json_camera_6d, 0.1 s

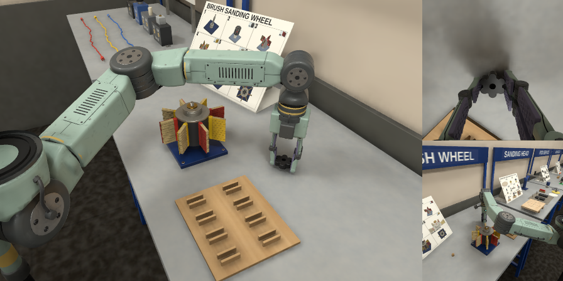R 188 50 794, 2 80 60, 94 19 -29, 40. Base. Camera 1396, -2 -80 -60
{"arm": {"position": [0.188, 0.050, 0.794], "rotation": [0.350, -0.565, 0.747, 0.937, 0.192, -0.293], "gripper": 0.040}, "base": [0.000, 0.000, 0.000]}

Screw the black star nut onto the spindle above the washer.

{"arm": {"position": [0.184, 0.025, 0.778], "rotation": [0.317, -0.571, 0.757, 0.948, 0.172, -0.267], "gripper": 0.024}, "base": [0.000, 0.000, 0.000]}
